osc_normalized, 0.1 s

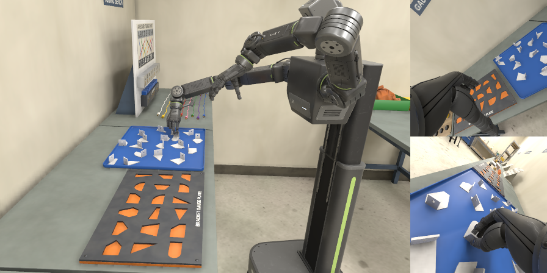R 603 -336 33, 0 0 -100, 27 96 0, 3, tips 13 31 105, 20 47 106, 5 45 106, -8 34 56, -18 33 50. L 460 117 324, 0 0 -100, -100 0 0, 81, tips 13 10 103, 18 -89 104, 3 -90 105, -11 -90 102, -24 -88 86. Base. Camera 695 1153 571, -15 -92 -35, -99 15 4

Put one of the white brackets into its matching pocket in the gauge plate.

[-0.001, 0.001, -0.003, 0.000, 0.000, 0.000, 1.00, 0.000, 0.000, 0.000, 0.000, 0.000, 0.000, 0.000, 0.000, 0.000, 0.000, 0.000, 0.000, 0.000, 0.000, 0.000, 0.000, 0.000, 0.000, 0.000, 0.000, 0.000, -1.00, 0.000, 0.000, 0.000, 0.000, 0.000, 0.000, 0.000, 0.000, 0.000, 0.000, 0.000, 0.000, 0.000, 0.000, 0.000, 0.000, 0.000, 0.000]
